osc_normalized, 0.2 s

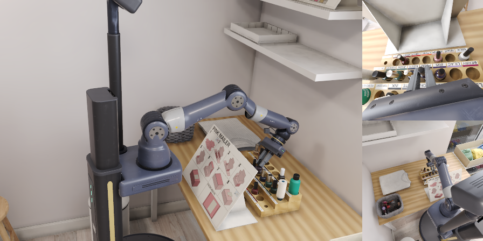R 538 -159 123, -67 -5 -74, -7 100 0, 15. Base. Camera -482 -1271 1034, 42 80 -44, 89 -45 4

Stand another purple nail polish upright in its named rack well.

[-0.004, 0.001, -0.027, 0.000, 0.000, 0.000, 0.81, 0.000, 0.000, 0.000]
